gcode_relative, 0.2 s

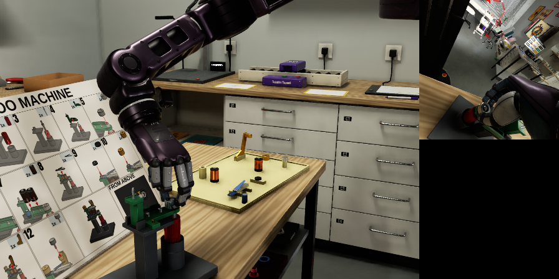R 449 28 130, 0 0 -100, -64 77 0, 17, tips 12 24 105, 20 54 106, 5 54 106, -8 34 55, -18 33 50. Base. Camera 435 683 402, -6 -96 -27, -100 7 0

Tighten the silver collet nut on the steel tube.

G91 G1 X0.0 Y0.0 Z0.0 A0.0 B0.0 C0.0 S0.1
M100 (thumb) 0.8 9.9 -3.9
M100 (index) -0.9 -5.5 -2.0
M100 (middle) -0.5 -5.0 -3.0
M100 (ring) 0.0 0.5 -1.7
